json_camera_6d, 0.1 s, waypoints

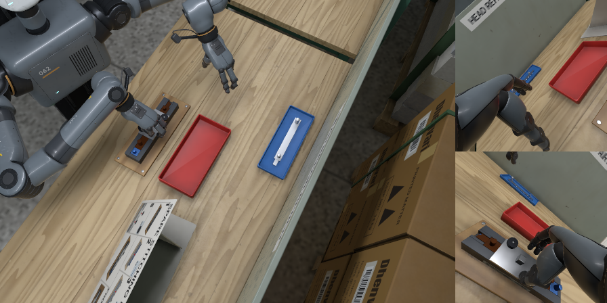R -251 -83 1181, -3 37 93, 88 45 -15, 49, tips 18 14 123, 27 80 124, 6 80 125, -13 40 66. L -33 -244 1154, -3 37 93, -70 -68 25, 96, tips 17 13 122, 29 -106 123, 6 -107 125, -13 -40 67. Base. Camera 1140, 3 -37 -93
{"right": {"position": [-0.251, -0.083, 1.181], "rotation": [0.471, -0.812, 0.344, 0.881, 0.448, -0.148], "gripper": 0.049, "thumb": [0.018, 0.014, 0.123], "index": [0.027, 0.080, 0.124], "middle": [0.006, 0.080, 0.125], "ring": [-0.013, 0.040, 0.066]}, "left": {"position": [-0.033, -0.244, 1.154], "rotation": [-0.718, 0.636, -0.282, -0.695, -0.676, 0.246], "gripper": 0.096, "thumb": [0.017, 0.013, 0.122], "index": [0.029, -0.106, 0.123], "middle": [0.006, -0.107, 0.125], "ring": [-0.013, -0.040, 0.067]}, "base": [0.000, 0.000, 0.000]}

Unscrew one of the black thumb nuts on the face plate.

{"right": {"position": [-0.260, -0.071, 1.176], "rotation": [0.475, -0.810, 0.344, 0.879, 0.452, -0.150], "gripper": 0.050, "thumb": [0.017, 0.015, 0.123], "index": [0.026, 0.080, 0.124], "middle": [0.006, 0.080, 0.125], "ring": [-0.013, 0.041, 0.066]}, "left": {"position": [-0.034, -0.245, 1.154], "rotation": [-0.718, 0.636, -0.282, -0.695, -0.675, 0.246], "gripper": 0.096, "thumb": [0.017, 0.013, 0.122], "index": [0.029, -0.106, 0.124], "middle": [0.006, -0.107, 0.125], "ring": [-0.013, -0.040, 0.067]}, "base": [0.000, 0.000, 0.000]}
